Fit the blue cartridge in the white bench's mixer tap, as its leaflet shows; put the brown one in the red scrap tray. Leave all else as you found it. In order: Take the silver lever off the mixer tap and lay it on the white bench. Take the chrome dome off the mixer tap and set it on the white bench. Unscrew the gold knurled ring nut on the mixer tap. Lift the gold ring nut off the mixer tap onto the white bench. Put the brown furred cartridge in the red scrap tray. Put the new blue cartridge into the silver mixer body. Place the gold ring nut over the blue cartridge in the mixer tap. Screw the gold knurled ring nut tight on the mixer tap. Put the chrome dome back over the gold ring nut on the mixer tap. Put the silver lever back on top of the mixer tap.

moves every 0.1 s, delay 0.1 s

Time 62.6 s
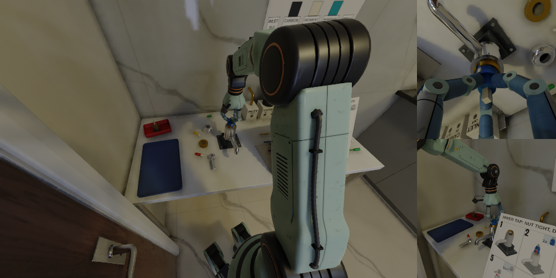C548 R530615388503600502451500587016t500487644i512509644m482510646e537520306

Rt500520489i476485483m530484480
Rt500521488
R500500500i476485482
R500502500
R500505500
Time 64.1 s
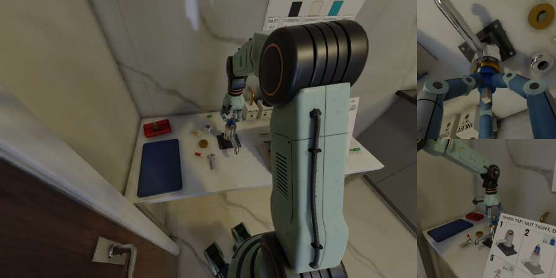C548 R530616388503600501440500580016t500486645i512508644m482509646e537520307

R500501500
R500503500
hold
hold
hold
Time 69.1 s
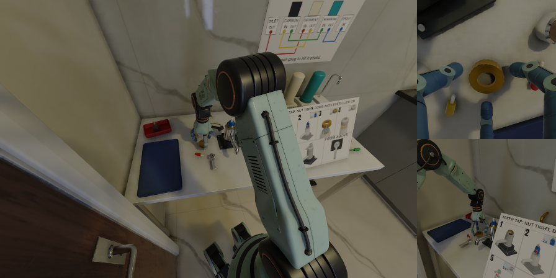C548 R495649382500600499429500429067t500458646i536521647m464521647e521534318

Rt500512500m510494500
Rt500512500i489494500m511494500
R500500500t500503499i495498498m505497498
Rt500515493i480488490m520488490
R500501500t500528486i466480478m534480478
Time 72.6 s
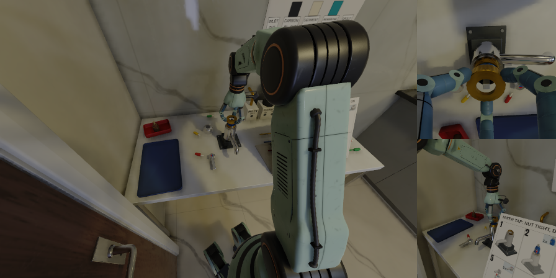C548 R530615388500600500461500408043t500470645i525515645m474515646e537521307

R500508500
hold
hold
hold
R500502500i463478474m538474472
R500504500
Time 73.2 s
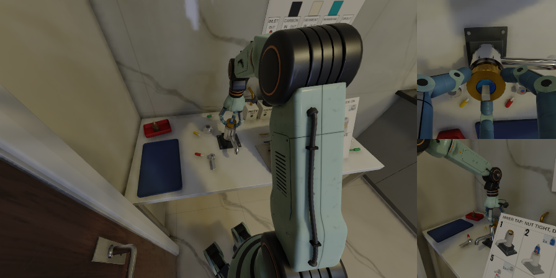C548 R530619388500600500461500408043t500470645i525515645m474516646e537522309

R499504500500501500500
R499502501500505500500
R500502501500516500500
R500502500500529500500
R500502500500542500500
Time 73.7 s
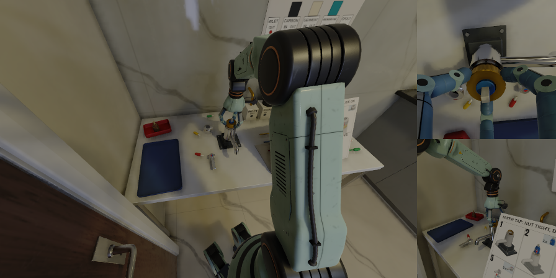C548 R530619388500600500451500413043t500470645i525514645m474516646e537522309

R500502500500552501500
R500502500500556501500
R500502500499557500500
R500502500499557500500
R500502500500557500500
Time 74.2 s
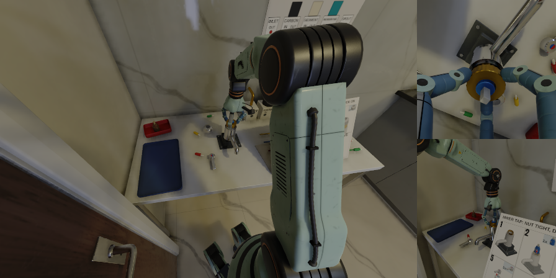C548 R530619388500600500401500488043t500470645i525514645m474515646e537522309

R500502500500558500500
R500502500499556501500
R500502500500556501500
R500502500500558500500
R500502500500558500500
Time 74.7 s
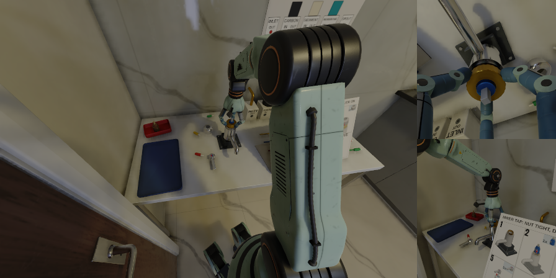C548 R530620388500600500442500581043t500470645i525514645m474515646e537522309

R500502500500556501500
R500502499500556501500
R500502499500557501500
R500502499500558501500
R500502499499558500500
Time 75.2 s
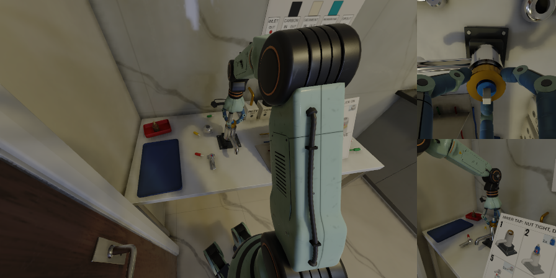C548 R530620388500600500543500590043t500471645i525514645m474516646e537522309

R500502500499557500500
R500502500500558500500
R499502499500557501500i464478475m537473472
R499502499500556501500
R499502500500556500500
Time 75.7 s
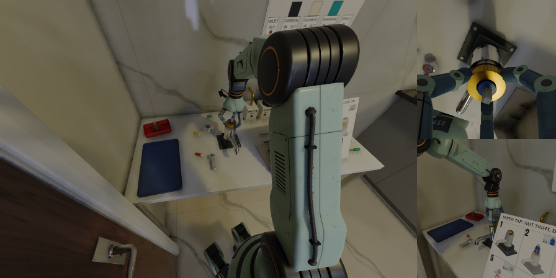C548 R530620388500600500600500503043t500471645i525514645m474516646e537522309

R499502500500555500500
R499502500500547500500
R499502500500535500500
R499502500500520500500
R499502500500507500500
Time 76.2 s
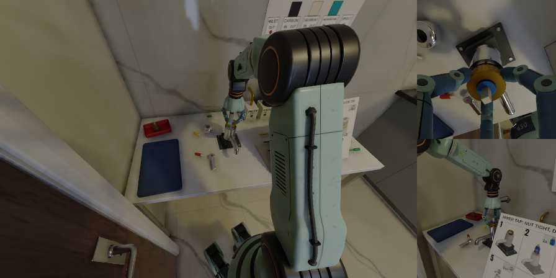C548 R530620388500600500564500423043t500471645i525514645m474516646e537522309

hold
hold
R499501500t500517493i479488490m521484489
R499500500500498500500t500501500i499500500m501500500
R499500500500493500500t500498500i502501500m498501500
R499500500500485500500t500496500i503501500m497502500
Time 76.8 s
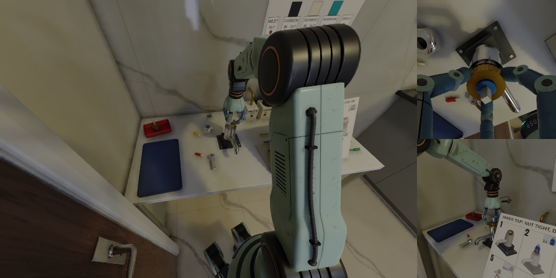C548 R530620388500600500560500420044t500470646i526515646m473516646e537522309

R500500500500469500500t500494500i506503500m495503500
R500500499500454500500t500493500i506503500m495503500
R500500499500448500500t500496501
R500500500500447500500m498500501
R500500500500447500500i500501501
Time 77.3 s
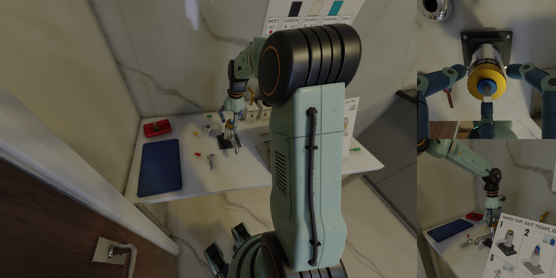C548 R530620388500600500596500473060t500462646i533519646m468520646e537522309

R500500500500447500500
R500500500500448500500
R500500500500448500500
R500500500500446500500
R500500500500446500500
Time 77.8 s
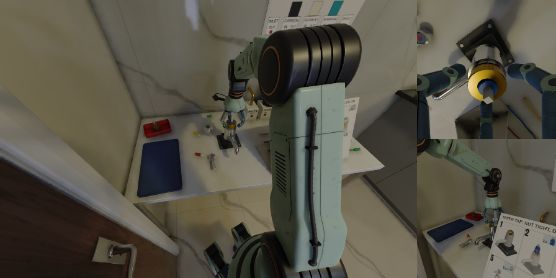C548 R530620388500600500574500567061t500462647i533520647m467519647e537522309

R500500500500448500500
R500500500500448500500
R500500501500447500500
R500500501500447500500
R500500500500447500500
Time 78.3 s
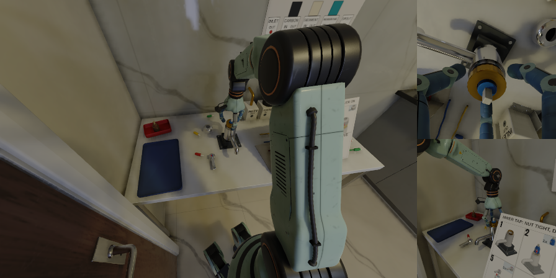C548 R530620388500600500482500598061t500462647i533520647m467519647e537522309

R500500499500447500500
R500500500500447500500
R500500500501447500500
R500500500501448500500
R500500500500447499500
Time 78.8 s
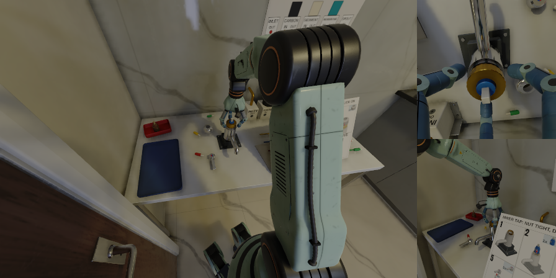C548 R530620388499600500407499537061t500462647i533520647m467519647e537522309

R500500500500447499500
R500500500500447500500
R500500500500447500500
R500500500500450500500
R500500500500458500500
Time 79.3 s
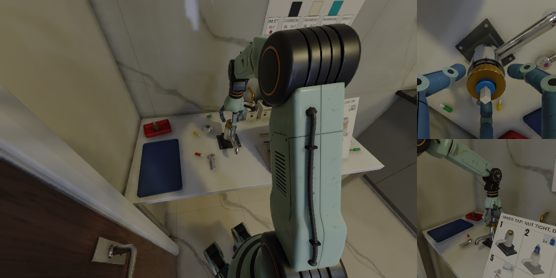C548 R530620388500600500419500441061t500462647i533520647m467519647e537522309

R500500500501470500500t500506500i494496500m506497500
Rt500512500i489493500m511494500
R500500500500501500500t500512500i489493500m511494500
R500500500500515500500t500502499i496497498m504498498
R500501500500529500500t500514493i481489490m519488490
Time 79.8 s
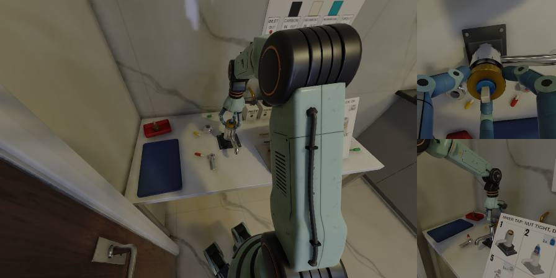C548 R530620388500600500452500412046t500469647i527516648m473516648e537522309

R500501500500542500500t500527486i466481478m533479478
R500500500500551500500t500534482i460478471m539476471
R500499500500554500500i461479472m538476472
R500499500500555501500i461479473
R500499500500555501500t500532483
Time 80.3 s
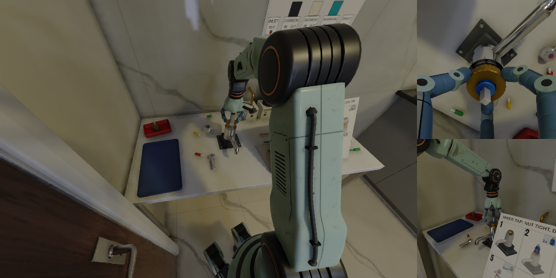C548 R530620388500600500403500474043t500470645i525514646m475516646e537522309

R500499500499556500500
R500499500499557500500
R500499500500555500500
R500499500500556500500
R500499500500555501500
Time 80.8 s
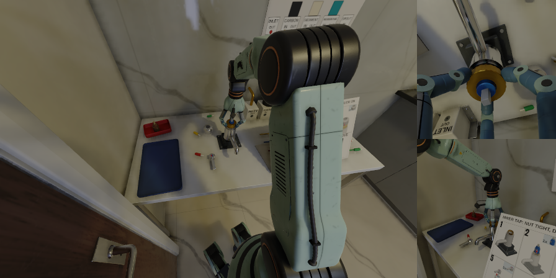C548 R530620388500600500430500572043t500470645i525515646m475516646e537522309

R500499500500555501500
R500499500500556500500
R500499500500556500500t500531484m537474472
R500499499500555500500
R500499499500555501500
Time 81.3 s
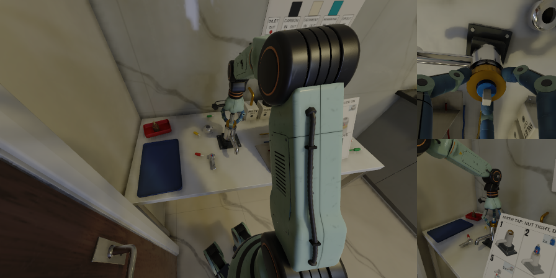C548 R530620388500600500529500596043t500470645i525515646m475516646e537522309

R500499499500555501500
R500499499500555500500
R500499499500555500500
R500499499500556500500
R500499499500556501500
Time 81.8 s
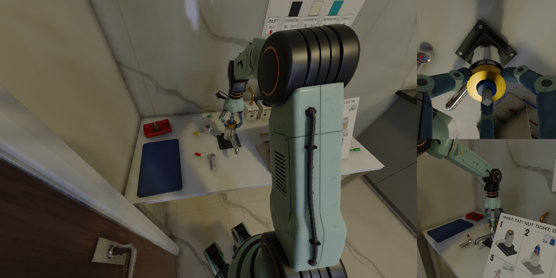C548 R530620388500600500597500523043t500470645i525515646m474516646e537522309

R500499499500555501500
R500499499500555500500
R499499499500547500500
R499499499500535500500
R500499499500520500500
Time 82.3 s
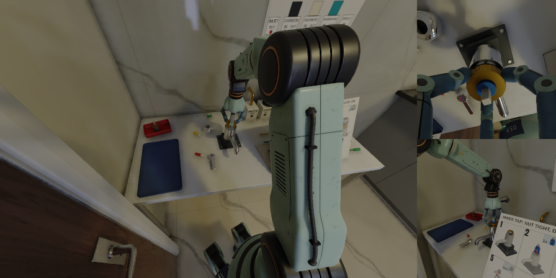C548 R530620388500600500571500430043t500470645i525515646m474516646e537522309

hold
hold
R499499500500499500500t500525489i469484482m530480482
R499499500500497500500t500509497i489494496m511492496
R499499499500492500500t500499500i501500500m499500500
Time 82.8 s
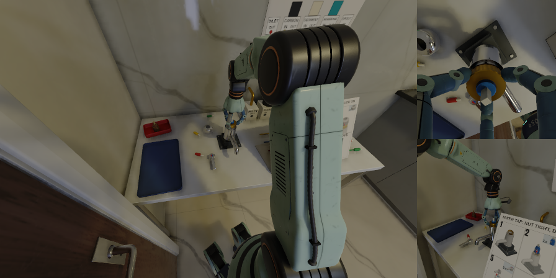C548 R530620388500600500558500419043t500470645i525515646m474516646e537522309

R499499499500484500500t500497500i503501500m498501500
R500499500501469500500t500495500i504502500m496502500
R500499500501455500500t500493500i506503500m494504500
R500500500500448500500t500495501i506503500m495503500
R500500500500447500500t500498501i504502500
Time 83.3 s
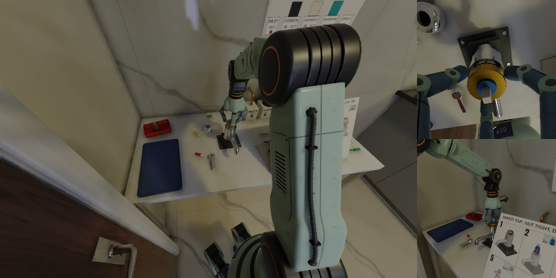C548 R530620388500600500588500453054t500464646i530518646m470518646e537522309

R500500500500447500500i501501500
R500500500500447500500
R500500500500446500500
R500500500500447500500
R500500500500448500500
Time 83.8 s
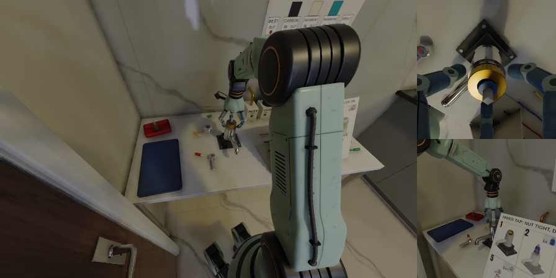C548 R530620388500600500586500551061t500462647i533520646m467519646e537522309

R500500500500448500500
R500501500500447500500
R500501500500447500500
R500500500501446500500
R500500500501447500500
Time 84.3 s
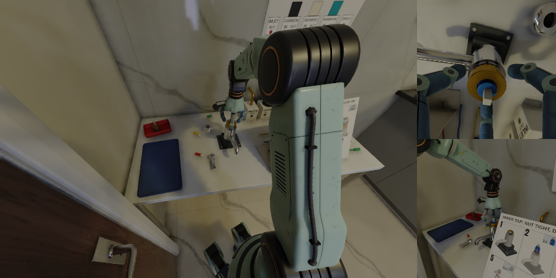C548 R530620388500600500503500600061t500462647i533520646m467519646e537522309

R500500500500447499500
R500500500500447499500
R500500500500448500500
R500499500500447500500
R500499500500447500500
